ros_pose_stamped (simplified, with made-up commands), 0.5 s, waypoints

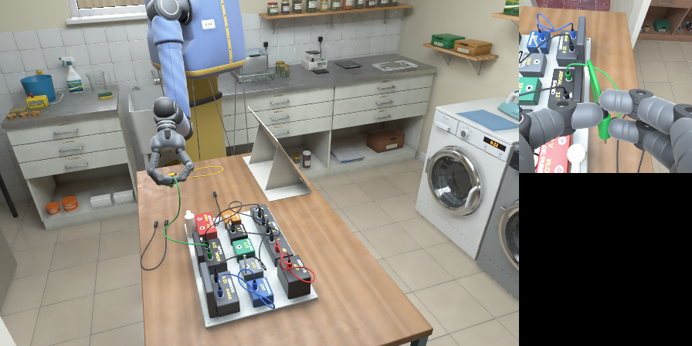R 861 -699 258, 63 -36 -69, -46 -88 5, 0, tips 0 -14 158, 15 3 159, -15 14 160. Base. Camera 1839 -1128 871, -68 55 -50, 64 77 -3
pose: {position: {x: 0.8608, y: -0.6989, z: 0.2583}, orientation: {x: 0.895, y: -0.211, z: 0.376, w: 0.115}}
gripper: {position: 0.0000}
thumb: {thumb_x: 0.0000, thumb_y: -0.0140, thumb_z: 0.1577}
index: {index_x: 0.0152, index_y: 0.0035, index_z: 0.1593}
middle: {middle_x: -0.0152, middle_y: 0.0136, middle_z: 0.1603}
base: {forward: 0.0000, left: 0.0000, turn_left: 0.000}

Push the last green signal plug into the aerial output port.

pose: {position: {x: 0.9899, y: -0.7241, z: 0.2649}, orientation: {x: 0.810, y: -0.251, z: 0.505, w: 0.162}}
thumb: {thumb_x: 0.0000, thumb_y: -0.0021, thumb_z: 0.1506}
index: {index_x: 0.0152, index_y: -0.0058, index_z: 0.1532}
middle: {middle_x: -0.0152, middle_y: 0.0017, middle_z: 0.1541}
